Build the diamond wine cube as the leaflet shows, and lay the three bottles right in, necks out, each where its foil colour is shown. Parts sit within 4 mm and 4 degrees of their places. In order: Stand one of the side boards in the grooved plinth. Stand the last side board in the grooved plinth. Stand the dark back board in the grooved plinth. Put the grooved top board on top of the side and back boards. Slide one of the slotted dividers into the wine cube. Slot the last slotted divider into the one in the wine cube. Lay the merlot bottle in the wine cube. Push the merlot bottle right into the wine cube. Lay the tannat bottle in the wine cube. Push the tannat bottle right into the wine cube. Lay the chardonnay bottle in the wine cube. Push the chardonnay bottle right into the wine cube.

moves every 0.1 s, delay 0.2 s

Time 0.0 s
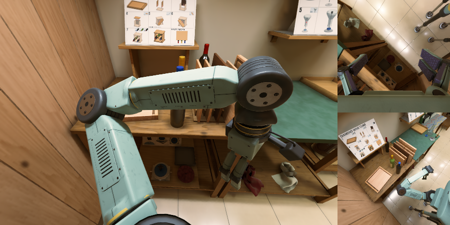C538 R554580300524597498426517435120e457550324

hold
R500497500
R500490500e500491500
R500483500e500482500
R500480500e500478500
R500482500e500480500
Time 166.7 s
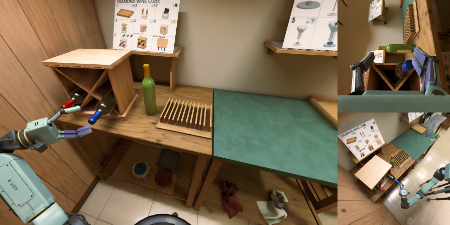C538 R419579347583501555499600500094e429630268

R504498533500500499500
R505499535
R505499533
R504499527
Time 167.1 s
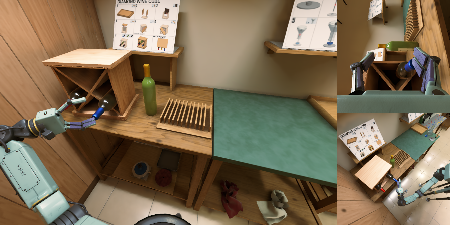C538 R421578358584501554500600498095e428625274

R503500520
R502500515e499495505
R502500510
hold
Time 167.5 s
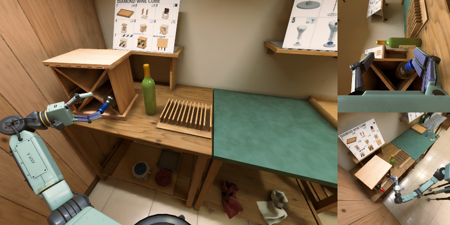C538 R422578367584501554500600498095e428622280

hold
R500500491
R499499480502499502500
R503500478502497507500
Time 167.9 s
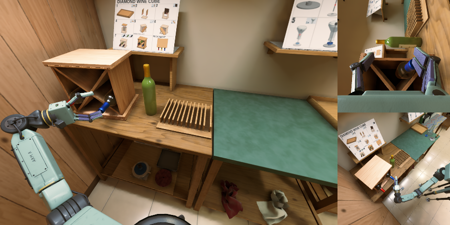C538 R422578368584501555500600498094e428621280

R510499484502495512500
R516500492502494515500
R518499498503494516500
R519499502503493517500
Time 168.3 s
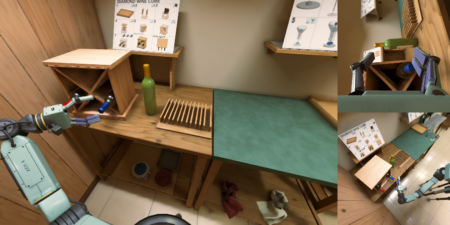C538 R425578360580510559488599500094e428625274

R520500504502493517500
R522499507502493517500
R523499510502493517500e498499497
R524499512502493517500
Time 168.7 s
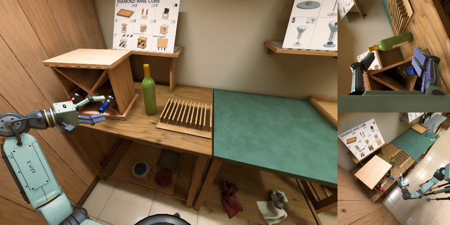C538 R434577361568527568463593501094e429628271

R523498513502492517500
R524498514502492517500
R524499514502493517500
R524498514502493516500
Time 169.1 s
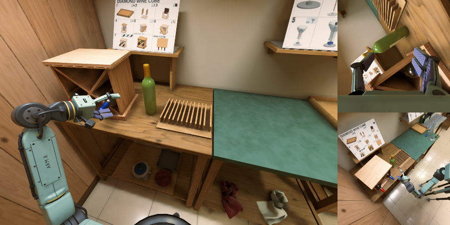C538 R444577367551540576440580498094e428627271

R524498513502493516500
R524498512502492517500
R523498512502492517500e495485510
R523498513502493517500e495482512
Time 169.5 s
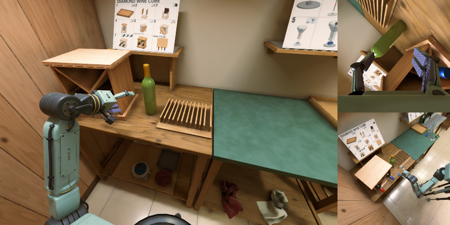C538 R454576373531548582422563493094e427624275

R523498514502493517500
R523498515502492517500
R523498516502492517500
R523497518502493517500
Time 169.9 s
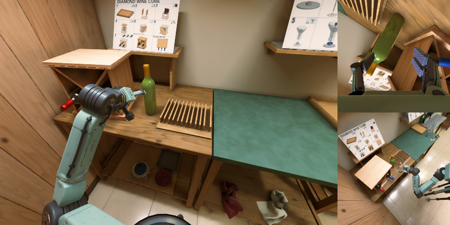C538 R464576379509551585410541484094e426616281

R523497519502493517500
R523497520502492517500e506468531
R522497520501492516500e508467531
R519497518501493514500
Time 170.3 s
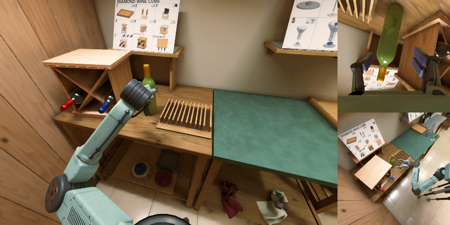C538 R474574387486548586405518475094e427606293

R514498513501495511500
R508499507501498506500
hold
hold
